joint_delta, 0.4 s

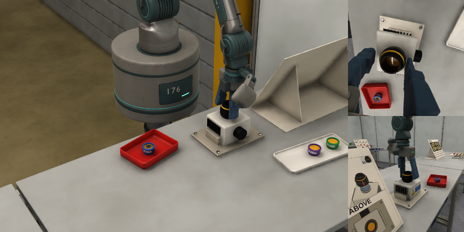R joints -1 32 116 0 32 94, 513 5 110, 0 0 -100, 100 -6 0, 69. Torso joints 255. Base. Camera 1738 -910 1082, -73 42 -54, 50 86 -1

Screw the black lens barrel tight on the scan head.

R489500501498500347500 B500500500
